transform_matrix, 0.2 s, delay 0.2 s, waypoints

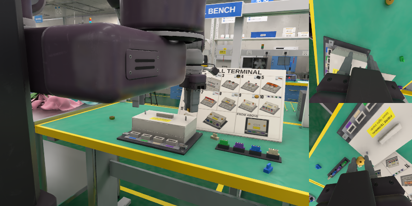R 478 -112 130, 0 -1 -100, 57 82 -1, 25. L 520 138 111, 0 0 -100, 99 12 0, 46. Base. Camera -259 -345 308, 87 45 -21, 46 -89 2
right matrix: -0.820 0.572 -0.002 0.478 0.572 0.820 -0.009 -0.112 -0.004 -0.009 -1.000 0.130; gripper: 0.025
left matrix: -0.123 0.992 0.005 0.520 0.992 0.123 -0.002 0.138 -0.002 0.005 -1.000 0.111; gripper: 0.046
base: 0.000 0.000 0.000

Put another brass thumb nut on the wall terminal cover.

right matrix: -0.863 0.506 0.002 0.491 0.506 0.863 -0.002 -0.092 -0.003 -0.001 -1.000 0.121; gripper: 0.015
left matrix: -0.175 0.985 0.001 0.528 0.985 0.175 0.010 0.196 0.010 0.002 -1.000 0.098
base: -0.001 -0.001 0.000
